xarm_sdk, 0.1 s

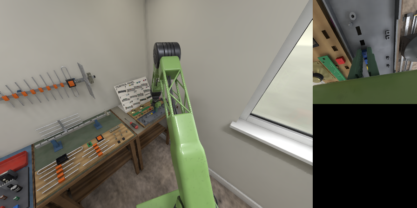R 867 -68 4, 0 -1 -100, -87 -49 0, 13. Base. Camera 25 170 701, 79 -23 -56, -28 -96 0
arm.set_servo_cartesian([866.8, -67.6, 4.3, -179.9, -0.4, -60.9])
arm.set_gripper_position(105)
base.move(0.0, 0.0, 0.0)

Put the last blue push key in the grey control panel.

arm.set_servo_cartesian([866.8, -67.6, 2.2, -179.9, -0.3, -60.9])
arm.set_gripper_position(67)
